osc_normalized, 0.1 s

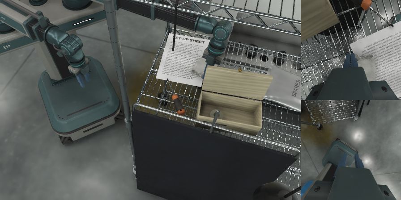R 432 48 816, -1 0 -100, 50 -87 -1, 24. L 655 542 823, 13 -22 -97, -86 -51 0, 2. Camera 1213 4 1812, -48 22 -85, 44 90 -1

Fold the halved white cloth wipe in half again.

[0.000, 0.000, 0.000, 0.000, 0.000, 0.000, 0.39, -0.003, 0.019, 0.025, -0.070, -0.036, 0.000, 0.96]
